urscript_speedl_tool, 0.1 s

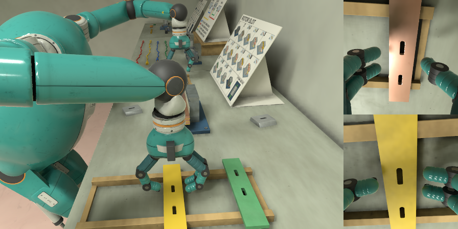R -16 381 444, 0 100 0, 100 0 3, 48, tips 0 -34 130, 12 32 131, -12 32 131. L 23 338 1183, 0 100 0, 100 0 4, 49, tips 0 33 146, 12 -32 146, -12 -33 147. Base. Camera 401, -2 43 90, 100 5 0

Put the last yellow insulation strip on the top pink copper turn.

speedl(in_tool([0.000, -0.001, 0.016, 0.00, 0.00, 0.00]), a=5) # right
rq_move(157) # right
set_thumb([0.000, 0.000, 0.000]) # right
set_index([0.000, 0.000, 0.000]) # right
set_middle([0.000, 0.000, 0.000]) # right
speedl(in_tool([0.000, 0.000, 0.000, 0.00, 0.00, 0.00]), a=5) # left
rq_move(156) # left
set_thumb([0.000, 0.000, 0.000]) # left
set_index([0.000, 0.000, 0.000]) # left
set_middle([0.000, 0.000, 0.000]) # left
set_base([0.000, 0.000, 0.00])
